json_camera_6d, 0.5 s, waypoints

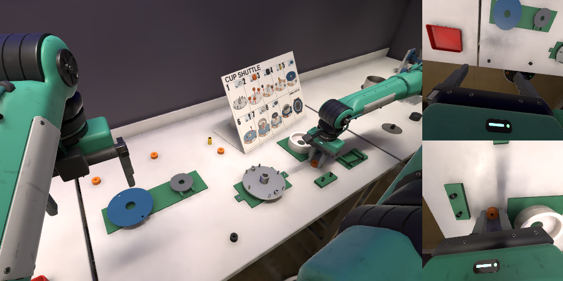R 377 78 838, 0 77 64, -61 -50 61, 28. L -195 84 381, 0 77 64, 88 -30 36, 110. Base. Camera 1471, 0 -77 -64
{"right": {"position": [0.377, 0.078, 0.838], "rotation": [-0.790, 0.392, -0.472, -0.613, -0.505, 0.607], "gripper": 0.028}, "left": {"position": [-0.195, 0.084, 0.381], "rotation": [-0.467, -0.564, 0.681, 0.884, -0.298, 0.360], "gripper": 0.110}, "base": [0.000, 0.000, 0.000]}

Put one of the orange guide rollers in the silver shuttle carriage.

{"right": {"position": [0.376, 0.074, 0.834], "rotation": [-0.790, 0.392, -0.472, -0.613, -0.505, 0.607], "gripper": 0.019}, "left": {"position": [-0.195, 0.084, 0.381], "rotation": [-0.467, -0.564, 0.680, 0.884, -0.298, 0.360], "gripper": 0.110}, "base": [0.000, 0.000, 0.000]}
